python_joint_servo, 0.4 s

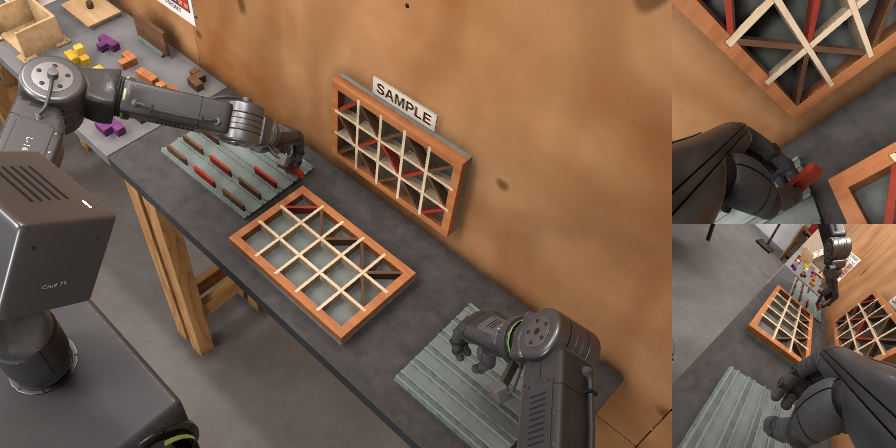R joints 96 64 -97 95 123 -65 -57, 499 -252 131, 0 0 -100, 17 99 0, 14, tips 13 26 104, 20 53 105, 5 53 105, -9 33 55, -17 33 50. L joints 102 49 -118 95 59 -52 71, 615 266 68, 2 0 -100, -99 -17 -2, 1, tips 13 -31 104, 20 -45 105, 6 -45 105, -8 -34 48, -18 -34 44. Torso joints 703. Base. Camera 41 -435 995, 45 45 -78, 71 -70 0
right.servo_j([1.675, 1.125, -1.692, 1.666, 2.141, -1.140, -0.988])
right.gripper.move(0.014)
right.move_thumb(0.013, 0.026, 0.104)
right.move_index(0.020, 0.053, 0.105)
right.move_middle(0.005, 0.053, 0.105)
right.move_ring(-0.009, 0.033, 0.055)
right.move_little(-0.017, 0.033, 0.050)
left.servo_j([1.779, 0.862, -2.053, 1.652, 1.022, -0.906, 1.242])
left.gripper.move(0.001)
left.move_thumb(0.013, -0.031, 0.104)
left.move_index(0.020, -0.045, 0.105)
left.move_middle(0.006, -0.045, 0.105)
left.move_ring(-0.008, -0.034, 0.048)
left.move_little(-0.018, -0.034, 0.044)
torso.move(0.703)
base.move(0.000, 0.000, 0.000)

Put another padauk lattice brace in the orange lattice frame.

right.servo_j([1.673, 1.126, -1.692, 1.667, 2.141, -1.138, -0.989])
right.move_index(0.019, 0.052, 0.105)
right.move_little(-0.018, 0.033, 0.050)
left.servo_j([1.764, 0.607, -2.018, 1.810, 0.932, -1.303, 1.857])
left.gripper.move(0.000)
left.move_thumb(0.015, -0.044, 0.100)
left.move_index(0.019, -0.039, 0.102)
left.move_middle(0.004, -0.038, 0.101)
left.move_ring(-0.008, -0.034, 0.047)
left.move_little(-0.018, -0.035, 0.043)
